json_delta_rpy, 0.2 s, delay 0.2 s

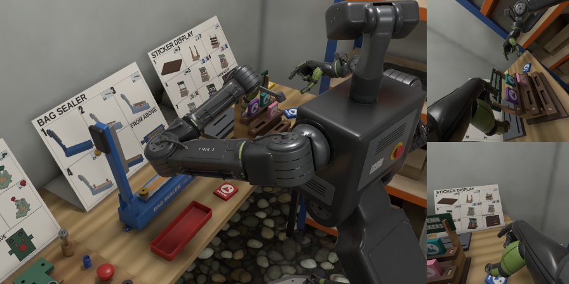R 463 -355 132, 35 64 -69, 94 -27 22, 44, tips 15 7 125, 15 87 126, 6 44 75, -10 40 66, -21 39 59. L 422 -53 204, 37 -11 -92, -39 88 -26, 41, tips 15 -8 124, 14 -85 125, 6 -43 74, -10 -41 66, -21 -39 60. Base. Camera -406 836 946, 60 -53 -60, -67 -75 0

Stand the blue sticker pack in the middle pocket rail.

{"right": {"position": {"x": -5.9, "y": -5.6, "z": -28.3}, "rotation": {"roll": 3.5, "pitch": 3.9, "yaw": -2.8}}, "left": {"position": {"x": 3.8, "y": 44.3, "z": 14.2}, "rotation": {"roll": -2.6, "pitch": 1.7, "yaw": 3.8}}}
